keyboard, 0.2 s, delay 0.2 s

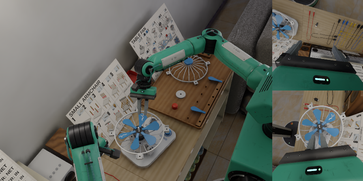R -81 1067 763, -12 84 -52, -97 1 24, 18. L -223 893 421, 0 100 0, -48 0 -88, 110. Base. Camera 1322, -8 76 64, 99 10 0

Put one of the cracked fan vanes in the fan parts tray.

R> a2 f15 s2
